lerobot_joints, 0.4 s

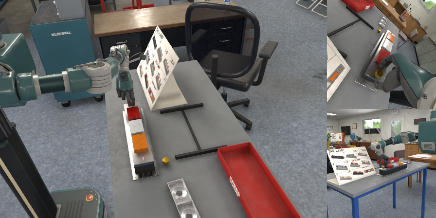R joints 83 -14 -101 69 78 -115 167, 468 141 90, 0 0 -100, 10 -100 0, 43, tips 15 17 124, 24 76 125, 6 75 125, -10 40 66, -22 39 59. Torso joints 733. Base. Camera 569 -887 828, 4 78 -62, 99 -9 -5
{"j1.pos": 83.0, "j2.pos": -13.7, "j3.pos": -101.2, "j4.pos": 68.8, "j5.pos": 78.5, "j6.pos": -115.1, "j7.pos": 166.8, "grip.pos": 45, "thumb_x.pos": 15.0, "thumb_y.pos": 17.2, "thumb_z.pos": 123.9, "index_x.pos": 23.5, "index_y.pos": 75.5, "index_z.pos": 125.3, "middle_x.pos": 6.4, "middle_y.pos": 75.5, "middle_z.pos": 125.1, "ring_x.pos": -9.7, "ring_y.pos": 40.1, "ring_z.pos": 65.7, "little_x.pos": -21.5, "little_y.pos": 38.6, "little_z.pos": 59.4, "t1.pos": 733.1, "forward.pos": 0.0, "left.pos": 0.0, "turn_left.pos": 0.0}

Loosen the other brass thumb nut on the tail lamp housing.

{"j1.pos": 83.0, "j2.pos": -13.7, "j3.pos": -101.2, "j4.pos": 68.8, "j5.pos": 78.5, "j6.pos": -115.0, "j7.pos": 166.8, "grip.pos": 26, "thumb_x.pos": 14.8, "thumb_y.pos": 27.0, "thumb_z.pos": 124.9, "index_x.pos": 23.7, "index_y.pos": 68.7, "index_z.pos": 125.6, "middle_x.pos": 6.4, "middle_y.pos": 66.4, "middle_z.pos": 125.2, "ring_x.pos": -9.8, "ring_y.pos": 40.1, "ring_z.pos": 65.7, "little_x.pos": -21.3, "little_y.pos": 38.6, "little_z.pos": 59.5, "t1.pos": 733.4, "forward.pos": 0.0, "left.pos": 0.0, "turn_left.pos": 0.0}
